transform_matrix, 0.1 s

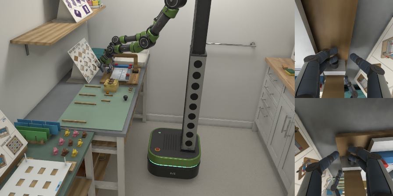R 655 -184 48, -2 36 -93, -100 -7 -1, 21, tips 0 -20 146, 12 18 147, -12 18 146. L 648 -54 45, 7 -25 -96, 100 4 6, 30, tips 0 24 145, 12 -23 147, -12 -23 146. Base. Camera 68 2134 949, 8 -88 -46, -99 -11 3
right matrix: 0.067 -0.998 -0.019 0.655 -0.931 -0.070 0.359 -0.184 -0.360 -0.006 -0.933 0.048; gripper: 0.021; thumb: 0.000 -0.020 0.146; index: 0.012 0.018 0.147; middle: -0.012 0.018 0.146
left matrix: -0.026 0.997 0.072 0.648 0.966 0.043 -0.255 -0.054 -0.257 0.063 -0.964 0.045; gripper: 0.030; thumb: 0.000 0.024 0.145; index: 0.012 -0.023 0.147; middle: -0.012 -0.023 0.146
base: 0.000 0.000 0.000

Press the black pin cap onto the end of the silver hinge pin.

right matrix: 0.055 -0.998 -0.021 0.652 -0.925 -0.058 0.376 -0.169 -0.377 -0.002 -0.926 0.044; gripper: 0.023; thumb: 0.000 -0.021 0.146; index: 0.012 0.019 0.147; middle: -0.012 0.021 0.148
left matrix: -0.041 0.996 0.085 0.650 0.961 0.062 -0.270 -0.069 -0.274 0.070 -0.959 0.048; gripper: 0.032; thumb: 0.000 0.025 0.145; middle: -0.012 -0.026 0.148
